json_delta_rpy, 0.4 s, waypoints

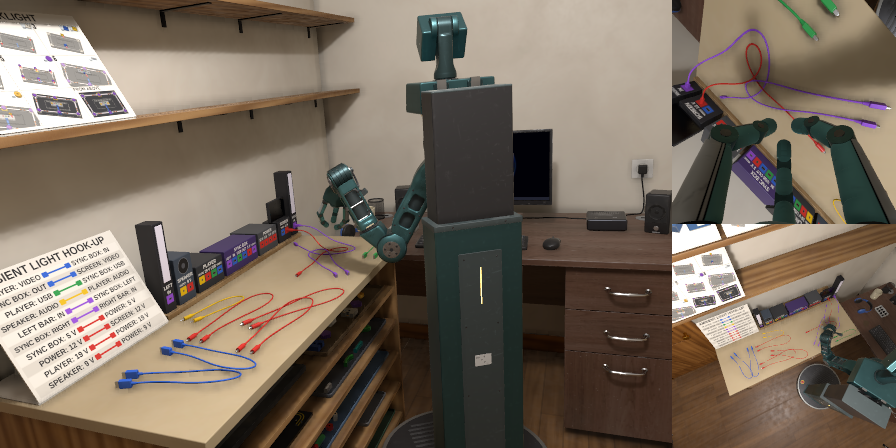R 332 306 970, 43 18 -88, -86 36 -35, 22, tips 0 -19 152, 16 9 153, -17 10 152. Base. Camera -1469 533 1426, 96 -13 -25, -15 -98 -9

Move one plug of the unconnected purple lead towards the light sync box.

{"arm": {"position": {"x": -0.2, "y": 0.0, "z": 0.1}, "thumb": {"thumb_x": 0.0, "thumb_y": -0.1, "thumb_z": 0.0}, "index": {"index_x": 0.1, "index_y": -0.2, "index_z": 0.0}, "middle": {"middle_x": 0.5, "middle_y": 0.4, "middle_z": -0.1}}, "base": {"forward": 0.0, "left": 0.0, "turn_left": 10.3}}
